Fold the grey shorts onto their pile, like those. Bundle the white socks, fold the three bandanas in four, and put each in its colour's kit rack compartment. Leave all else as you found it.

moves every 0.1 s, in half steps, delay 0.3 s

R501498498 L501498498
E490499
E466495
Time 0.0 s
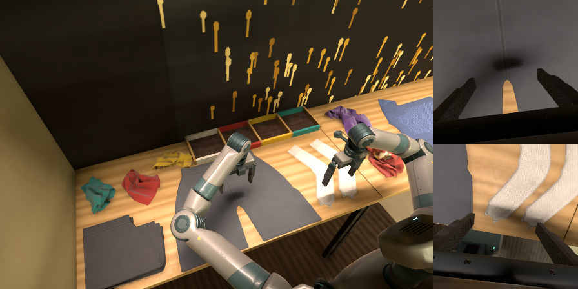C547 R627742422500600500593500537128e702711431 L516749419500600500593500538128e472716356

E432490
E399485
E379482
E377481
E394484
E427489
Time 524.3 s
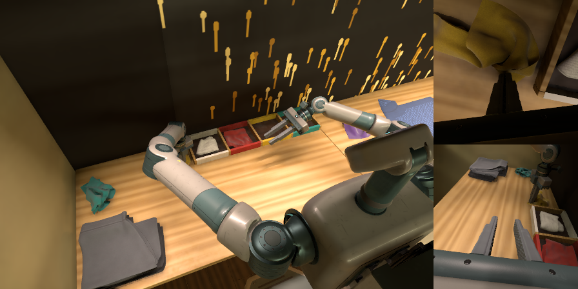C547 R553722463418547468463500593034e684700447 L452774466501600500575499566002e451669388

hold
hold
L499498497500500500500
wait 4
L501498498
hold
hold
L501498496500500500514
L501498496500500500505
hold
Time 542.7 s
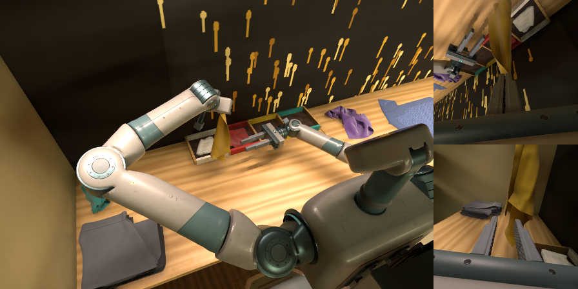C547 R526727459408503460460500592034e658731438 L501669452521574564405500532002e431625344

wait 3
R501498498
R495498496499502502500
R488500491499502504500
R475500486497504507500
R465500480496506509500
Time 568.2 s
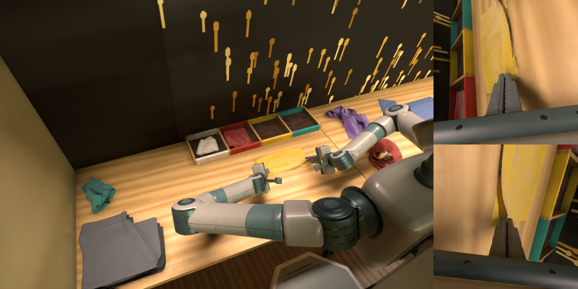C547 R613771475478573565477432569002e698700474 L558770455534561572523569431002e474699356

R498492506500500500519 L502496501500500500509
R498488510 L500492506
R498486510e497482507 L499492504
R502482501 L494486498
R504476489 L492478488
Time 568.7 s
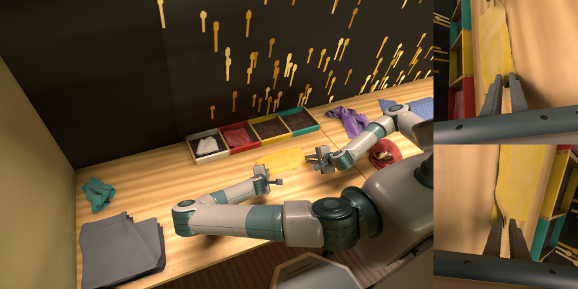C547 R613770475478573565476432569014e697700474 L558769455534560572523569432024e474700355

R508468475 L487470473
R512458466 L484464464
R513462468499504502500 L487466469499502504500
R513470477496508505500 L491470479494504509505
R516476487490516509500 L499472491491508516500e492444536
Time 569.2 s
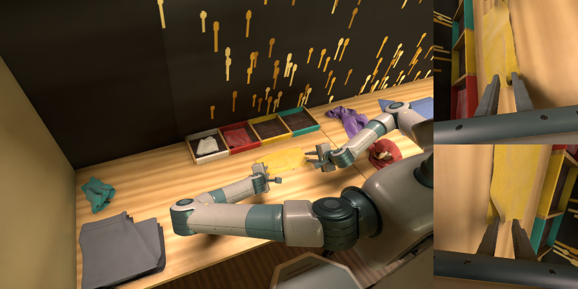C547 R613767475478573564476432569026e697697475 L557767453534561572523568431025e472697354

R520476493486522514500 L503470497487512523507
R524474494482528519500 L506466502484516528500
R526472493481532520505 L506462502480520533505
R526472493478534521500 L507464503480522535500
R525474493478536523500 L507466505479522537500
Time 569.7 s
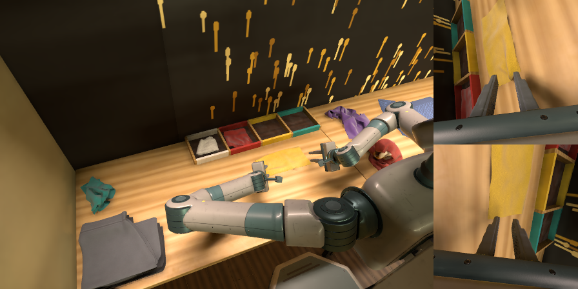C547 R615761471480575563484434573026e698697475 L555761450532565569517567428033e470689355

R521478496478536523500 L508476507479524537500
R517482496478536521500e530498495 L508482507480526535505
R516484498480534518500e521496496 L509490510479532530500
R514486497483534517500e516496498 L511494515480536524500
R514488497483534515500e513504494 L513496520481540520500
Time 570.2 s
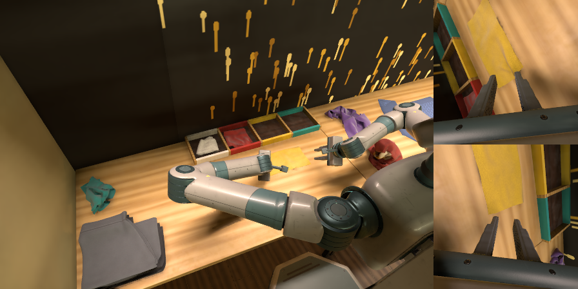C547 R620756470482581556511445583031e706697473 L556755451524580555491559419038e472671372

R515490495486534514500e509506495 L516496526481542516505
R514492497486534514500 L518496531483542517500
R514492497486534514500 L520496536483542517500e560442576
R512492498484534513500 L523498539483542517500e564468577
R512492498484534513500 L528500544483542517505e563486575
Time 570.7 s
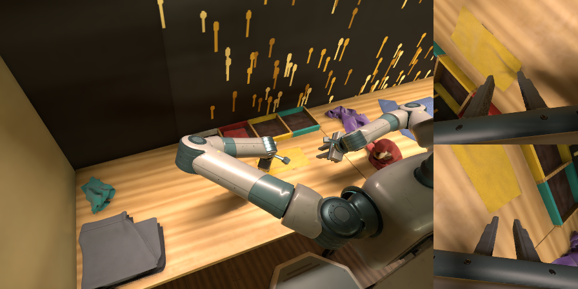C547 R623753470485586549538459583031e710697472 L559754455521591537460542419048e482653390

R510492497486534514500 L532502549481542516500e573490581
R510492496486534514500 L535504553481542516500e580498584
R510492497486534514500 L537504558483542517500
R509492499486534514500 L538504561483542517500
R507494499484534513500 L539504563483542517500
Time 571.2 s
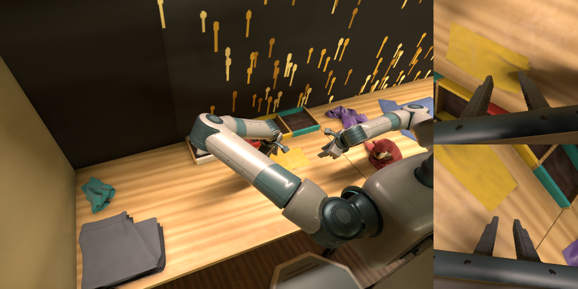C547 R625752470487589544558471576031e711698471 L563754462519596521436529429053e492648402

R503496497484534513500 L540504566483542517500
R501496496486532514500 L540504566483540515500
R501498496487530512505 L540506566485538516507
R501498498489526511500 L535504557488532513500
R501498498492520510500 L528506544492526510500
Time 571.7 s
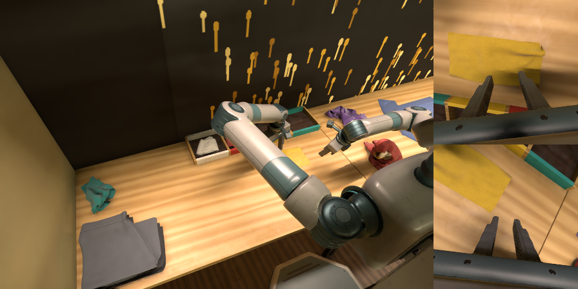C547 R627751470489592537576484562031e714700470 L570755475512599504416512447053e509650417

R499498497495514507500 L517502526495516507500
hold
hold
L498498499
hold
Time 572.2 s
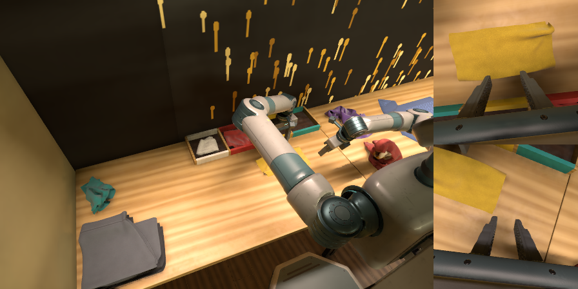C547 R627751470488594533587494549036e716702469 L576757486503600494406501466060e526656428

hold
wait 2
R497498497 L497498497
L495498496e502500501
Le504498501
hold
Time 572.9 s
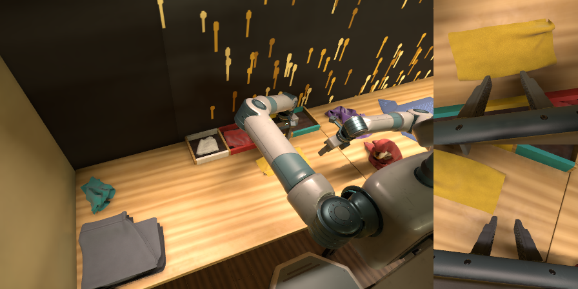C547 R627751469488594532588495548036e715702469 L577757486502600493406500467060e527656428

hold
hold
hold
L500506496
L500516494
L501532492502500501500
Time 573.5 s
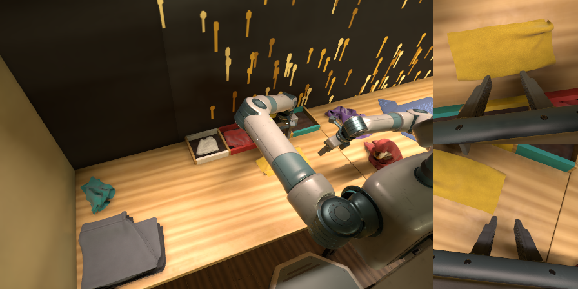C547 R627751469488594532588495548036e715702469 L576757486502600493406500467060e527655428

L502542490
L502548490504498501500
L500548489504498500500
L502544490504498500500
L499534493e502522501
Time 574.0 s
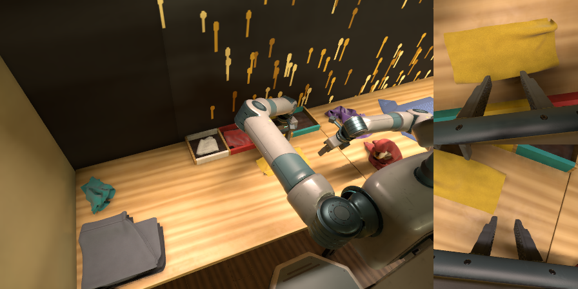C547 R627751469487594532588495548036e715702469 L577762485502600494406500467060e527658428

L498522495e506510502
L499510497502500501500e507504503
Le506504502
hold
hold
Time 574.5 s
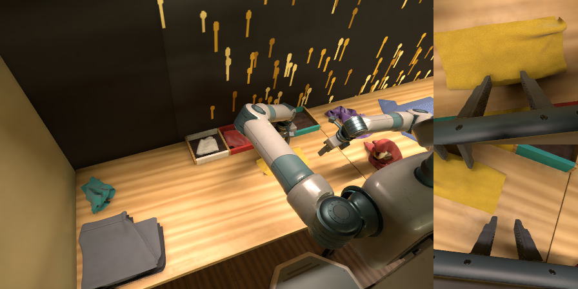C547 R626751469487594532588495548036e715702469 L577770484502600496406501466060e527662429

L499500497
L500508496
L500518496
L500524496
L499524497
L499520497
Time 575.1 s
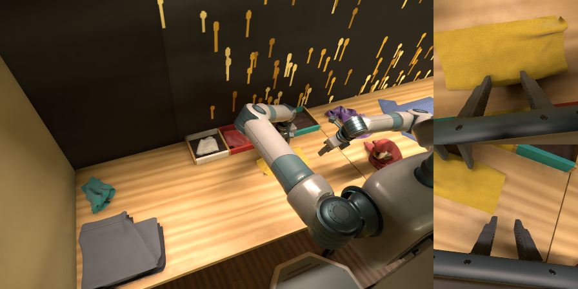C547 R627751469487594532588495548036e715702469 L577770484502600496406500466060e528662429

L499514497
L500510496
hold
R499498497
L500506496501500498493
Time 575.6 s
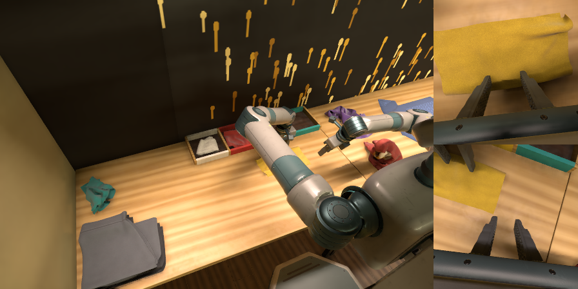C547 R627751469487594532588495548036e715702469 L577774484501600497406500466060e528665429

hold
L500504496
L500504496498500499500
L500504496498500499494
hold
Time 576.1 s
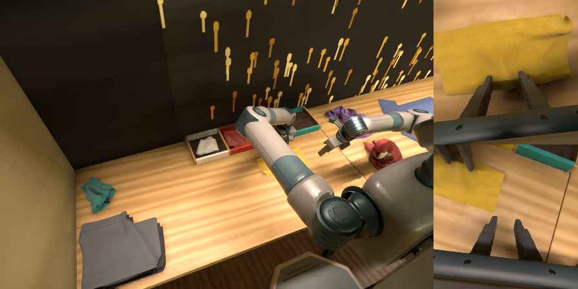C547 R627751469488594532588495548036e715702469 L577774484501600497406500466053e528665429

L500504496498500499494
hold
L500504496500500500494
hold
L500504496500500500494
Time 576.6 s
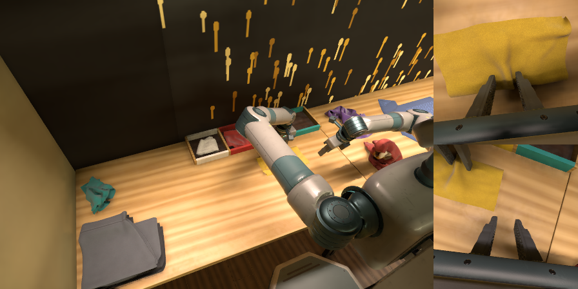C547 R627751469487594532588495548036e715702469 L577774484501600496406500466042e528665429

hold
L500504496498500499493
hold
L500504496501500498494
hold
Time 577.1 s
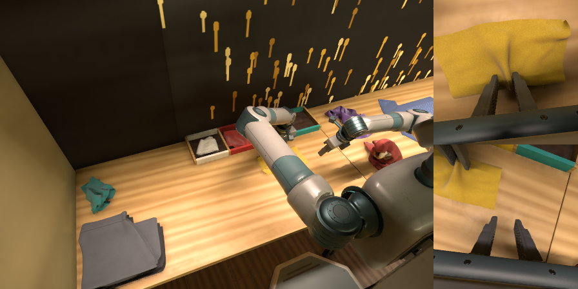C547 R627751469487594532588495548036e715702469 L577774484501600497406500466023e528665429

L500504496500500500494
hold
L500504496498500499495
hold
L498506495
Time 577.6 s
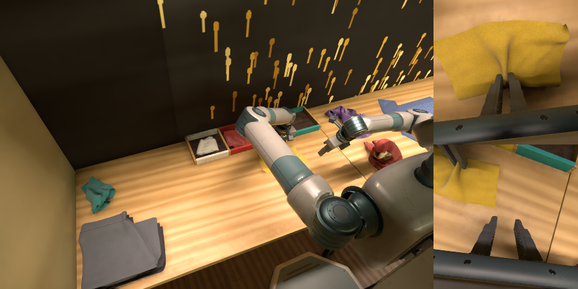C547 R627751469488594532588495548036e715702469 L577774484501600497406500466013e528665429

hold
L498504495
hold
hold
hold
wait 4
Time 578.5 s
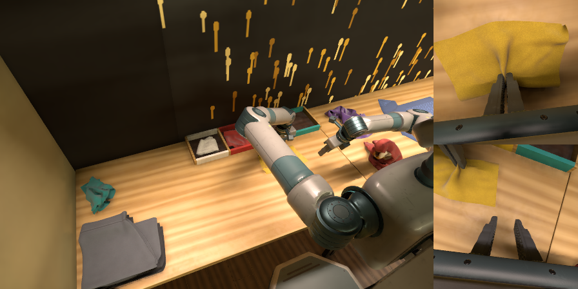C547 R627751469487594532588495548036e715702469 L577774484502600497406501466006e528666429

L498506495
hold
L498504495
hold
hold
hold
hold
hold
hold
hold
L498506495
hold
L498504495
hold
hold
hold
hold
hold
hold
hold
L498506495
hold
L498504495
hold
hold
hold
hold
hold
hold
hold
L500506496
hold
L498504495
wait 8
L500506496
hold
L498504495
hold
hold
L499498497500500500500
hold
L499498497500500500495
hold
L499498497500500500504
hold
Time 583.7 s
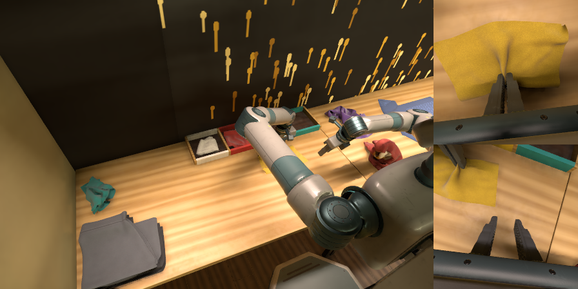C547 R627751469488594532588495548036e715702469 L577774484502600497406501466005e528666429

hold
hold
L501500498500500500495
hold
hold
hold
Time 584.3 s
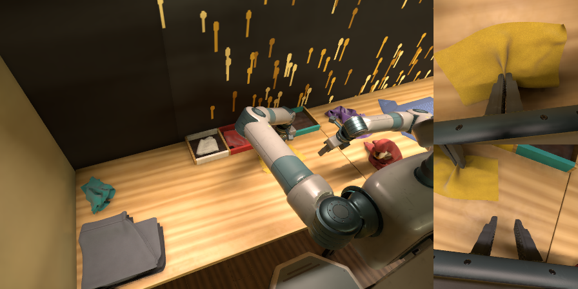C547 R627751469487594532588495548036e715702469 L577774484502600497406501466004e528666429

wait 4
L498498499
L497496501
L495494507
L492490510
L491488516
L490490520
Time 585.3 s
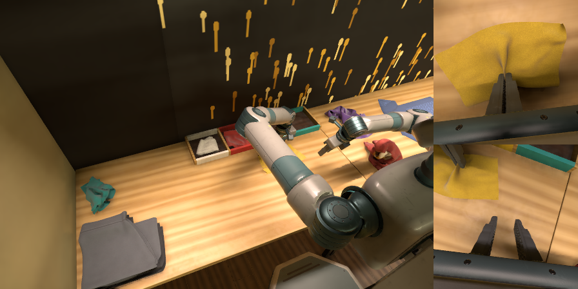C547 R627751469488594532588495548036e715702469 L577774485502600496406500466003e528666429

L490492524
L490494526
L490496526
L488496525
L489498522
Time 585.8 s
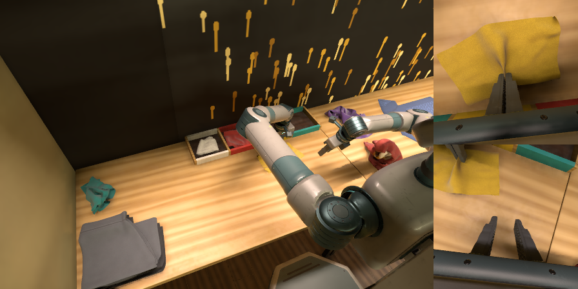C547 R627751469488594532588495548036e715702469 L575773489502600496406500466003e529666429

L493498517
L496500511
hold
hold
L499498497
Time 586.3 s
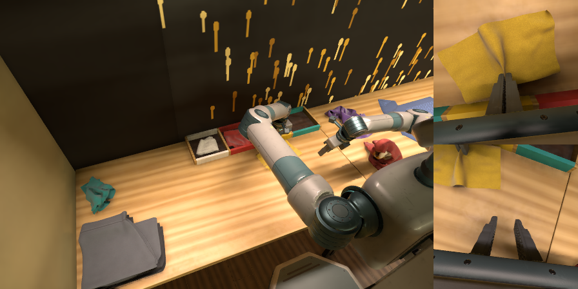C547 R627751469488594532588495548036e715702469 L574772494502600496406500466003e531668430

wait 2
R490500498498498499500
R478502500
R463504500496498499500
R448506501494500498500
R439510501492500499500
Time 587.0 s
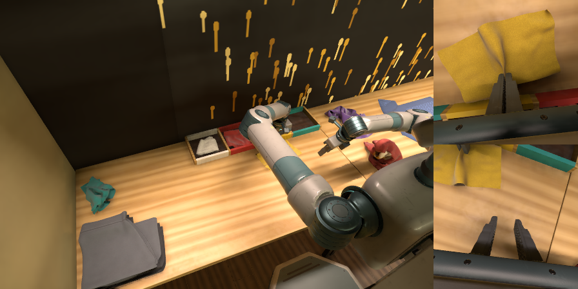C547 R626751469488594532587495548036e715702469 L573772494502600497406500466003e532669430

R430514502492498499500
R428518503492498499500
R423520504492498499500
R423520504492498499500
R421518505492498499500
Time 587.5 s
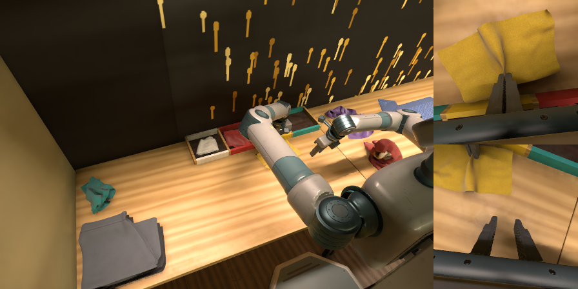C547 R614754470488596527587497550036e703704471 L573773494502600496406500466003e532669430

R419518504492498499500
R414520504492498499500
R417524503493498497500e420506500
R422528505493498497500e427504499
R439532508494498498500
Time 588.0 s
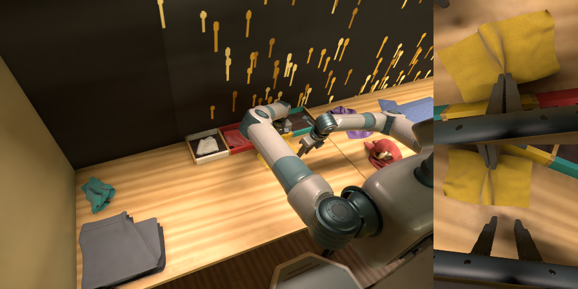C547 R600758471489597521586498551036e691706472 L573773494502600497406500466003e532669430

R457538511496498499500
R476546512
R487552510499498502504
R494552509
R498544506
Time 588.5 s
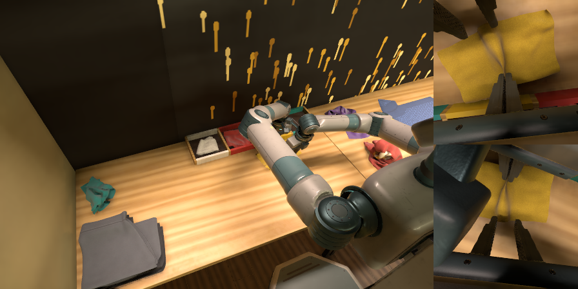C547 R587764473491598517586499552036e677708472 L573773494502600497406501466003e532669430

R499528502
hold
R501504498
hold
hold
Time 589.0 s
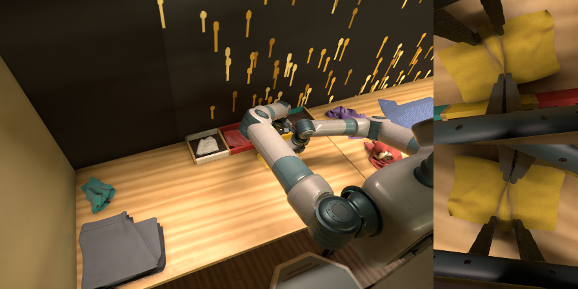C547 R586773475490598516585500552040e677712470 L573773494502600497406501466003e532669430

hold
hold
hold
R499498497500500500490
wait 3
R501498498500500500490
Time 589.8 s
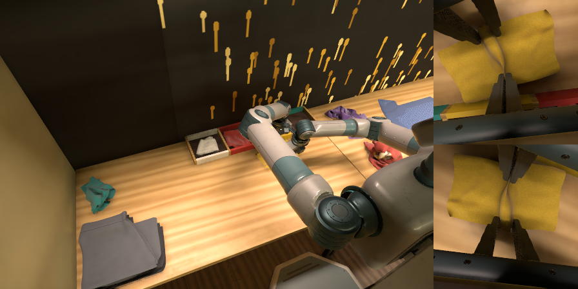C547 R586773475490598516585500552030e677712469 L573773494502600497406501466003e532669430

hold
hold
hold
R501498498500500500490
hold
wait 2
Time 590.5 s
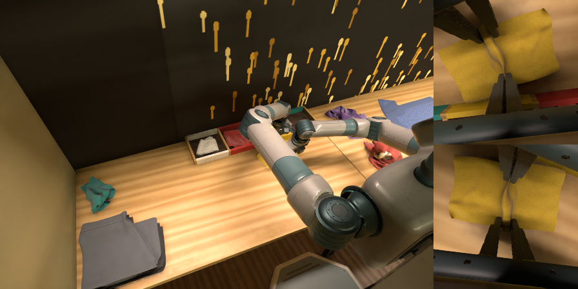C547 R586773475490598516585500552020e677712469 L573773494502600497406501466003e532669430

hold
hold
R499498497501500498495
R499498497501500498495
hold
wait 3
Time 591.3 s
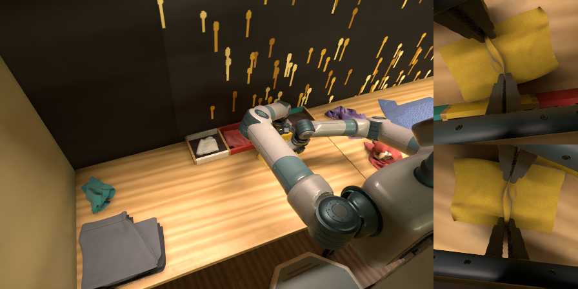C547 R586773475491598516585499552009e677712469 L573773494502600497406500466003e532669430

hold
hold
hold
hold
hold
hold
hold
R501498498500500500504
hold
hold
hold
hold
hold
R501498498500500500490
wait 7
R499498497502500501514
R499498497502500501509
hold
hold
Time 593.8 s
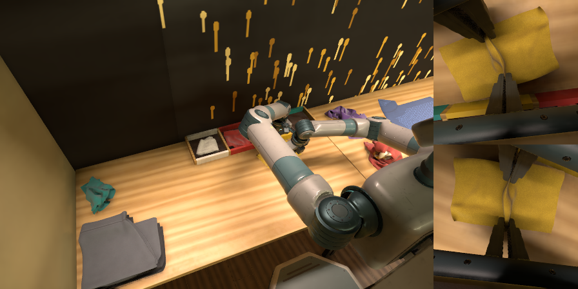C547 R586773475491598516585499552008e677712469 L573773494502600497406501466003e532669430

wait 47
R497500497
R496500494500500500491
R498500495500500500491
R499498497500500500494
R499498497500500500495
R499498497500500500495
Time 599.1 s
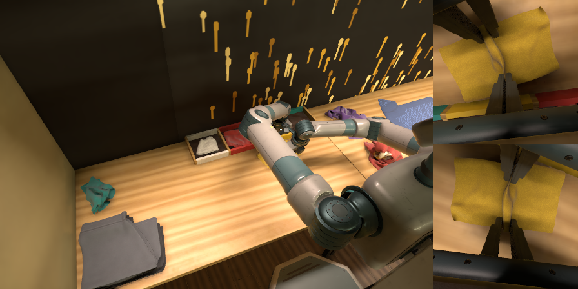C547 R586773475491598517585499552013e676712469 L573773494502600497406501466003e532669430

hold
hold
R501498498
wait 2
R501488498 L501488498
R501476498 L499478497
R501460498 L499464497e501478503
R500446500 L498452495
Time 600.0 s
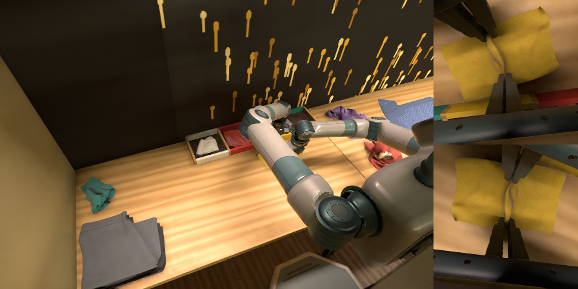C547 R586773475491598516585499552008e676713469 L573773494502600497406501466003e532669430

R500434500 L499442497
R500424500 L499432497
R500420500500496500500 L501428498500494500500
R503416503500490500500e495450522 L499422497500488500500e497454497
R506412502498484499500 L497418497500482500500
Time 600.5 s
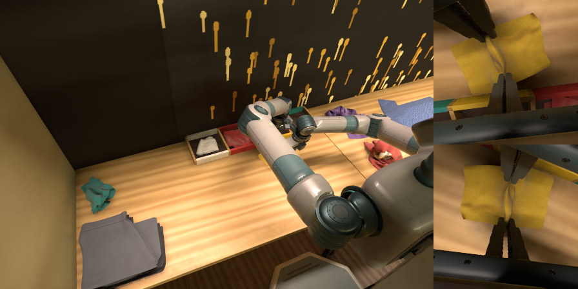C547 R586765475490598517585500552008e676709471 L573765494502600497406501466003e530664430

R511412504498482499500 L495414496500478500500
R513418505498480499500 L497420497498476499500
R510428506500480500500 L497430497498476499500
R510444508500474500500 L497446497498472499500
R511460511501470498500 L495460496500466500500e501474498
